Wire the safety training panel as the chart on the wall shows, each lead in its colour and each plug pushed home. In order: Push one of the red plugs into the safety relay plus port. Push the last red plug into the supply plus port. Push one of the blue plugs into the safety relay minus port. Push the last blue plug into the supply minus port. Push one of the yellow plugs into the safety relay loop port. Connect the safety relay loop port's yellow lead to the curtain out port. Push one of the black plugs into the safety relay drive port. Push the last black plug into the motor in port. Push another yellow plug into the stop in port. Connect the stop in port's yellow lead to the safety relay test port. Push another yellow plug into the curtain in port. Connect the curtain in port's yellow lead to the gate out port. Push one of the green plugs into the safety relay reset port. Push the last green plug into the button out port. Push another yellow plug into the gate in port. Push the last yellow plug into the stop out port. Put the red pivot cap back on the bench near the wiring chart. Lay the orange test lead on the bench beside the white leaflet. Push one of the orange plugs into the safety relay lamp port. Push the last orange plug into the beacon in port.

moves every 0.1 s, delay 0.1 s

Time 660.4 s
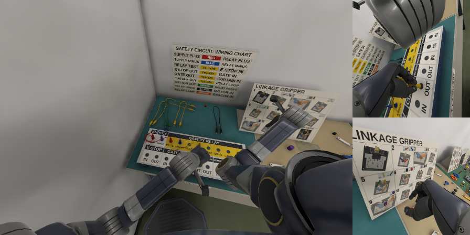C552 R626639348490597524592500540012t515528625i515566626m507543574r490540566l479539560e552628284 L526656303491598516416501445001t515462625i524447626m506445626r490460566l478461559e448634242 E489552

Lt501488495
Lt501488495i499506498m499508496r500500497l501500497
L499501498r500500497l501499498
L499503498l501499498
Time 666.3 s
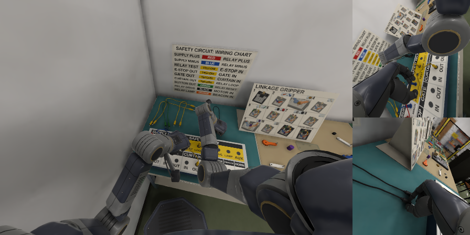C552 R565674360503600509598499480001t515536625i515561627m507543574r490540566l479539560e533627282 L502633309491598515416501445024t515473624i524434625m506434626r490460566l479461560e448634246 E489552

Rt501507497i502487495m500500497r500500497l500500497
Ri502488496l501500497
Rt501509498m500500497r500500497l501500497
Rm500500497r500500497l501501497
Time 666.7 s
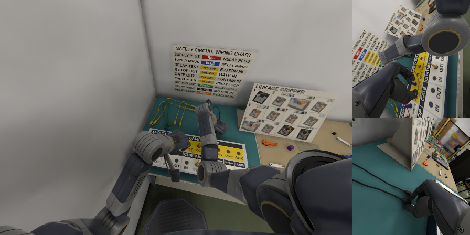C552 R565674360503600508598499480000t515536624i516559626m507543572r490540564l479539558e533627282 L502633309491598515416501445024t515473624i524434625m506434626r490460566l479461560e448634246 E489552

R498503499m500500497 L497498499
R498495498501499501500t501508497m500500497r500500497l500500498 L483493500
R497486497503498501500m500500497r500500497l500500498 L468486501
R494475494508496501500 L461478505
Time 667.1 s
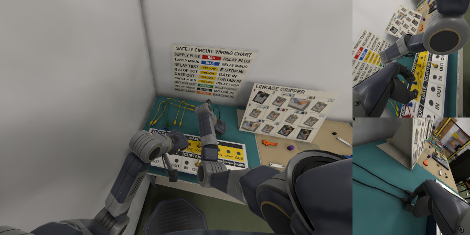C552 R564674359502600509598500481000t515536624i516559626m507544568r490540560l479540555e533627281 L499631308491598516416501445024t515473624i524434625m506434626r490460566l479461560e447634245 E489552

R490469490514494501500i501491497m500500497r500501498l500501498 L462473511
R488469487516493500500 L477472520498501500500
R485472486516492500500 L494473528495502499500
R481476485516492501500m500501498r499501499l500501499 L509480530491505497500
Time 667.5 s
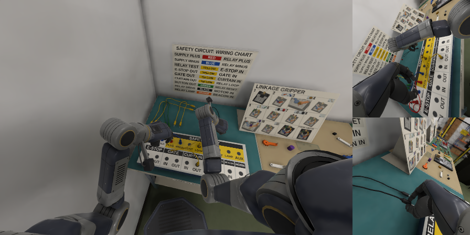C552 R560660356500595530600503491000t515536624i516558626m507544565r490541558l479541552e539633266 L485619316492599514416501446024t515473624i524434625m506434626r490460566l479461560e448629262 E489552

R479478483516493501500 L519487527487507495500
R476479480517493500500 L527492524485508494500
R473481478517493500500r500501499 L533495523485508493500
R472484476516492501500 L536498522486508493500
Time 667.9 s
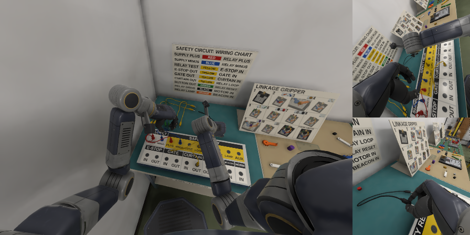C552 R549649349494585553600504504001t515535624i516558626m507545563r490542557l478541551e550635249 L494614327500600493410497456024t515473624i524434625m506434626r490460566l479461560e452619278 E489552

R470487476516492501500 L538500521486507493500
R469490476516493501500 L537503518485507493500
R468492477516493500500 L533505515485508493500
R470494478515493500500 L525505511486508493500
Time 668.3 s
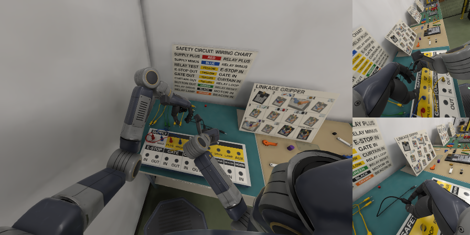C552 R537644340487571569599503515001t515535624i516558626m507545563r490542556l478541551e560633242 L509614335507596472406497466024t515473624i524434625m506434626r490460566l479461560e457610287 E489552

R475496481512494501500 L517505507487507494500
R485498488507497501500 L508504502493504496500
R495499496502499500500
hold
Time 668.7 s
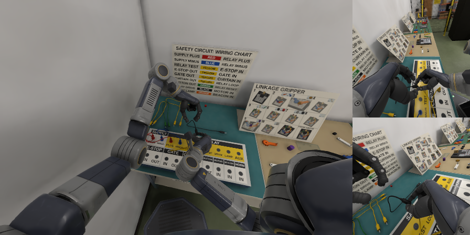C552 R527642333481558579597501523001t515535624i516558626m507545563r490542556l478541551e568631239 L517615338511588454403500477024t515473624i524434625m506434626r490460566l479461560e462602292 E489552

L499500499500499500500
hold
hold
hold
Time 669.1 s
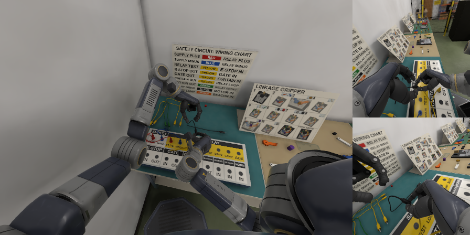C552 R527642333481558579597500524001t515535624i516558626m507545563r490542556l478541551e568631239 L517616338511588454403500476024t515473624i524434625m506434626r490460566l479461560e462602292 E489552

hold
R499500498
hold
hold
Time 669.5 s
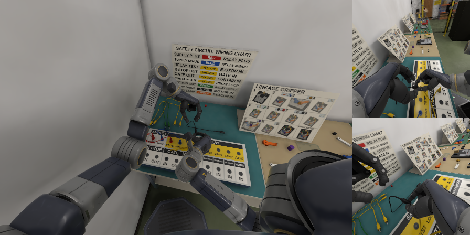C552 R526642333481558579597500523001t515535624i516558626m507545563r490542556l478541551e568631239 L517616338511588454403500476024t515473624i524434625m506434626r490460566l479461560e462602292 E489552

Rt502509497r500501499
hold
hold
hold
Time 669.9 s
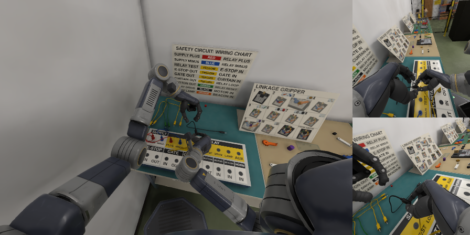C552 R526642333481558579597500523001t516536624i516558626m507545563r490543556l478541551e568631239 L517616338511588454403500476024t515473624i524434625m506434626r490460566l479461560e462602292 E489552

hold
L506507501499500500500
L512516504497500499500
L514522505496500499500
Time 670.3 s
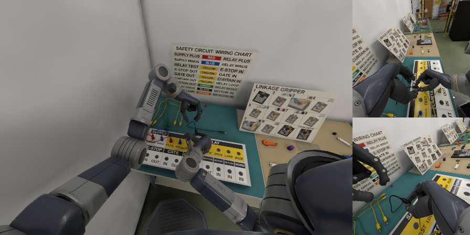C552 R527642333481558579597500523001t516536624i516558626m507545563r490543556l478541551e568631239 L519618339511587453403500476024t515473624i524434625m506434626r490460566l479461560e463601293 E489552

L512524504496500499500
L507524502497500499500
L503522500
L501520498500499499500
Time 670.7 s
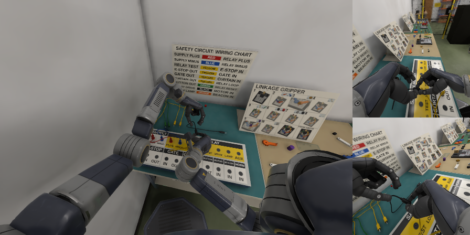C552 R526642333481558579597500523001t516536624i516558626m507545563r490543556l478541551e568631239 L523627340512584448403500476024t515473624i524434625m506434626r490460566l479461560e464599293 E489552

L500519496
L500517495500500500500
L501513495t500497500i500504500m500505499
L500508495t500496500m500506499
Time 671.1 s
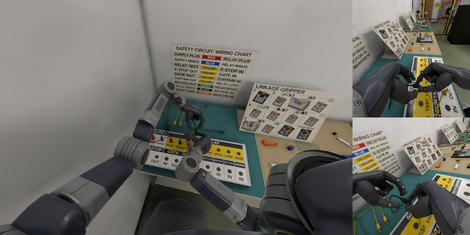C552 R526642333481558579597500523001t516536624i516558626m507545563r490543556l478541551e568631239 L524636340513584448403500476024t515473624i524434625m506434626r490460566l479461560e465602292 E489552

L500504496i500505500
Lt500497500i500505500m500505500
Lt500497500i500505500m500504500
Lt500497500i500505500m500504500
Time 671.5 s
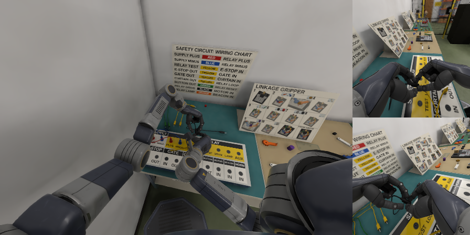C552 R526642333481558579597500523001t516536624i516558626m507545563r490543556l478541551e568631239 L525639339513584448403500476014t515469624i524439625m506440625r490460566l479461560e464603291 E489552

Lt500497500i500505500m500505500
Lt500497500i500500499
Lt500496500i500499499m500505500
Lt500496499i499504499m500502499l500500499
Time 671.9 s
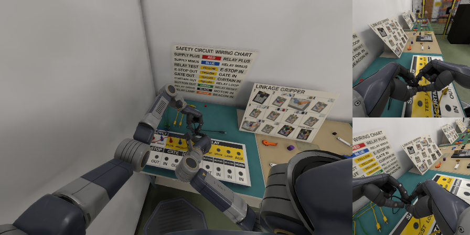C552 R526642333481558579597500524001t516535624i516558626m507545563r490543556l478541551e568631239 L525639339513584448403500476007t515466624i524443625m507445626r490460566l479461560e464603291 E489552

Lt501491497i499508499m499504497r500500497l500500497
Lt501488496i498510498m499506496
Lr500500497l501500497
Rt501508498i501494498 Lm500505498r500500497l501499498
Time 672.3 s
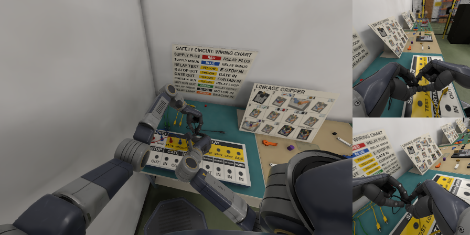C552 R526642333481558579597500524001t516535624i516558626m507545563r490543556l478541551e568631239 L525639339513584448403500476004t515464624i524444626m506446624r490460564l479461557e464603291 E489552

R500499499t500503499i500498499 Lr500500497l501499498
Rt500499500i500501500 Lr500500497l500500498
Rt500498500i500502500 Lt501488496r500500497l500500498
Rt500497500i499503500 Ll500500498
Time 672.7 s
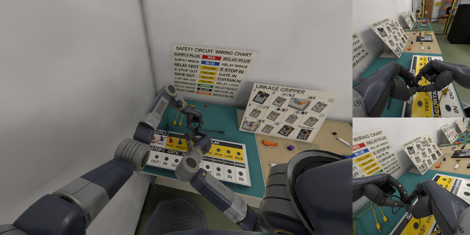C552 R526642333481558579597500524003t516533624i516559626m507545563r490543556l478541551e568631239 L525639339513584448403500476004t515464624i524444626m506447624r490460560l479460554e464603291 E489552

Rt500497500i499505500 Li498509497m500505498r500499497l500499498
Rt500495500i499506500m500500502r500499502l501498502 Lt501487496l500499498
Rm500499507r500498506l500498505
Rt500498500m500499505r500499505l501498505 Lr499499499l500499499
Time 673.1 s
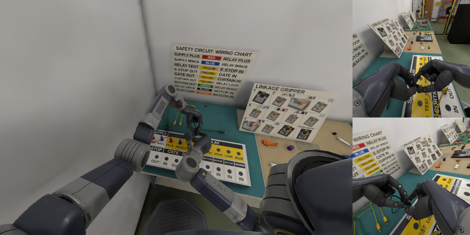C552 R527642333481558579597500523011t515529624i515565626m507545564r490542557l479540552e568631239 L525639339513584448403500476004t515464624i524444626m506447625r490459557l478459552e464603291 E489552

Rm500498505r500499503l500499503
Rm499499504r500498503l500500502 Lr500499499
R500497496r500498503l500500502 Lm499506497r500498499
R501495493r500499503e505499502
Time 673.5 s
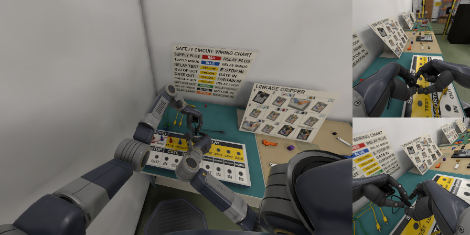C552 R527642333481558579597500523012t515528624i515566626m506542571r490540562l478539557e568631239 L525639339513584448403500476004t515464624i524444626m507447625r490458556l478458551e464603291 E489552

R502492488m500500502r500500502l501500502
R503489484m500501502
R504491489497495497500r500501501
R506496498494489493500r500501501l500500501 Lt502486495i498509496
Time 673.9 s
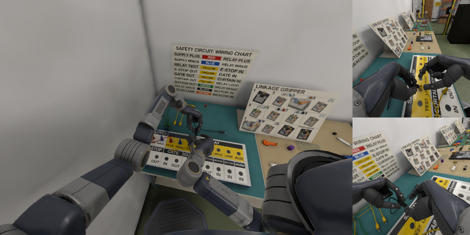C552 R528638328480559579597500525012t515528624i515566626m506543573r490539565l479539559e572630239 L525639339513584448403500476003t515464624i524444626m506448625r490457556l478458551e464603291 E489552

R512498505492487491500m500501501
R518499507491487491500 Lt502485495
R525499509492487492500 L502495499504503500500i497510497
R532498512492487492500 L505491498508507499500m500506497
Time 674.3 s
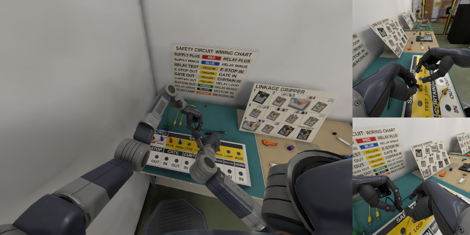C552 R534638330474571566590492544012t515528624i515566626m506543574r490540566l479539560e577627234 L525639339513585448403500476003t515464624i524444626m506448625r490457556l478458551e464603291 E489552

R539498514492487491500e508492486 L511491495511510498500t502485495i497511496
R543498516492487491500e506494491 L517494491513511498500
R546498517492487492500e503497498 L522496488513511499500
R548498517492487492500e504500505 L524497486513511499500
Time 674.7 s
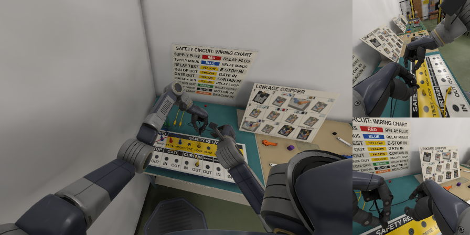C552 R555638338472583548576488564012t515528624i515566626m506544574r490540566l479539560e581623228 L532636336507593464400505494003t515464624i524444626m506448624r490457556l478458551e468603289 E489552

R548498518492488492500e509501513 L526498484513511498500
R547499518492488492500e518497520 L526499484513511498500
R545500517492488492500e532487521 L526501484513511498500
R544500517492487492500e543476521 L525501484513511498500
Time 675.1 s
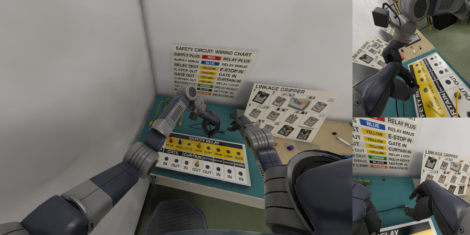C552 R573638345474591534562489578012t515528624i515566626m506544574r490540566l479539560e585623233 L543636331505598481401507511003t515464624i524444626m506448624r490457556l478458551e471605287 E489552

R541499516493487491500e544470521 L523502485513511498500
R535498514493487491500 L520504486513511498500
R527499511492487491500 L516506488513511498500
R520500508492488491500e520479520 L512509490513511498500
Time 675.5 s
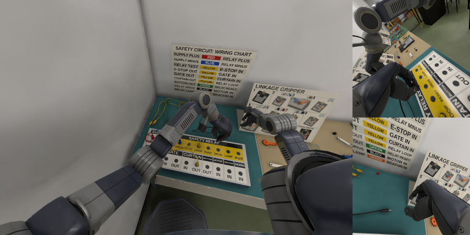C552 R591638351481597517543493590012t515528624i515566626m506544574r490540566l479539560e603610242 L553637326506600500404505529003t515464624i524444626m506448624r490457556l478458551e475606283 E489552

R512500506492488492500e509490519 L509514492513510498500
R506501503492488492500e504495518 L506519493512510499500
R502500501495492494500e502498511 L504524495508506499500
R500499499499497498500 L502527497503502499500
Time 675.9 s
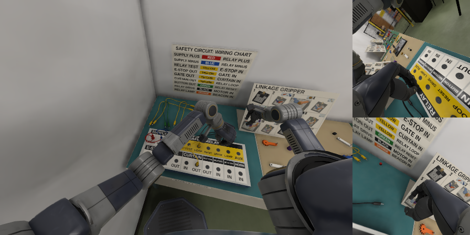C552 R596639353491600502525500597012t515528624i515566626m506544574r490540566l479539560e610604250 L557645324509598517410500544003t516464624i524444626m506448624r490457556l478458551e475610280 E489552

L500524498
L499518498
L499509498
hold
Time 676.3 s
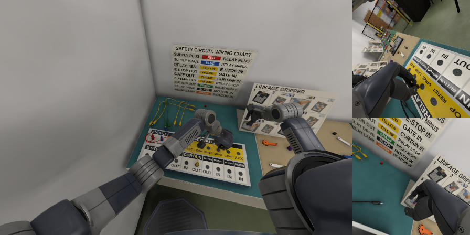C552 R596639353492600502524500597012t515528624i515566626m506544574r490540566l479539560e610604251 L557655324509598518410500545003t516464624i524444626m506448624r490457556l478458551e475612278 E489552

L499499499
hold
hold
L498501499496500501500
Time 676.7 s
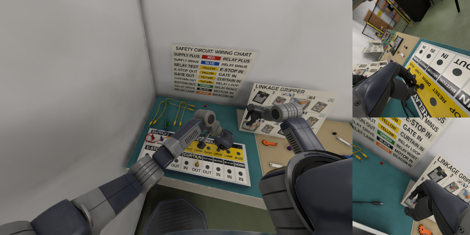C552 R596639353492600502524500597012t515528624i515566626m506544574r490540566l479539560e610604251 L557655324510598519410500544003t516464624i524444626m506448624r490457556l478458551e475612278 E489552

L498503499492500501500
L500503500
L502503500
L502503500500500501500
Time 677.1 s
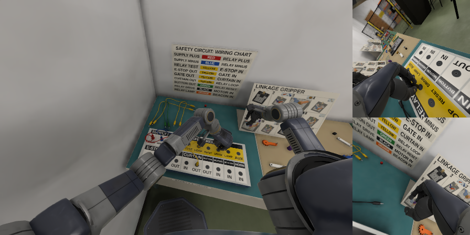C552 R596639353492600502524500597012t515528624i515566626m506544574r490540566l479539560e610604251 L558656324509599511410503544003t516464624i524444626m506448624r490457556l478458551e476609279 E489552

L501502500
L500501500
L499502499
L498503498
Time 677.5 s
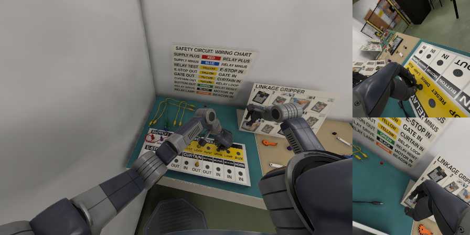C552 R596639353492600502524500597012t515528624i515566626m506544574r490540566l479539560e610604251 L558658324508599511410502544003t516464624i524444626m506448624r490457556l478458551e478608280 E489552

L498503497
L498502498
hold
Lt501484494i498510496
